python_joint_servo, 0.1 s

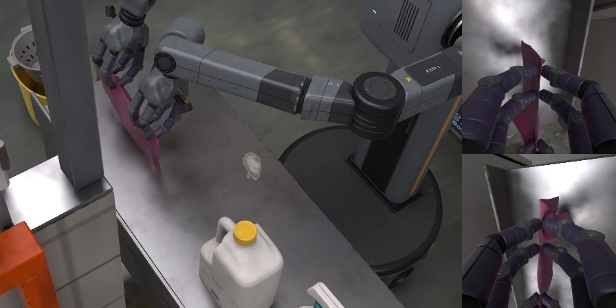R joints 103 61 -105 87 -93 69 28, 721 -321 997, 34 -1 -94, -94 2 -34, 0, tips 22 -4 177, 22 15 177, -22 12 177, -22 -7 177. L joints 95 4 -94 59 -100 78 56, 726 -142 996, 34 0 -94, 94 -2 34, 0, tips 21 10 176, 22 -8 176, -22 -10 176, -22 8 177. Torso joints 632. Camera 1271 787 2453, -37 -43 -82, -82 58 7
right.servo_j([1.790, 1.073, -1.824, 1.525, -1.628, 1.204, 0.490])
right.gripper.move(0.000)
right.move_thumb(0.022, -0.004, 0.177)
right.move_index(0.022, 0.015, 0.177)
right.move_middle(-0.022, 0.012, 0.177)
right.move_ring(-0.022, -0.007, 0.177)
left.servo_j([1.656, 0.068, -1.649, 1.036, -1.747, 1.354, 0.976])
left.gripper.move(0.000)
left.move_thumb(0.021, 0.010, 0.176)
left.move_index(0.022, -0.008, 0.176)
left.move_middle(-0.022, -0.010, 0.176)
left.move_ring(-0.022, 0.008, 0.177)
torso.move(0.632)

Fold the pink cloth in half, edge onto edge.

right.move_thumb(0.022, 0.000, 0.176)
right.move_index(0.022, 0.009, 0.175)
right.move_middle(-0.022, 0.007, 0.175)
right.move_ring(-0.022, -0.002, 0.175)
left.move_thumb(0.022, -0.016, 0.162)
left.move_index(0.022, 0.027, 0.154)
left.move_middle(-0.022, 0.026, 0.154)
left.move_ring(-0.022, -0.029, 0.153)
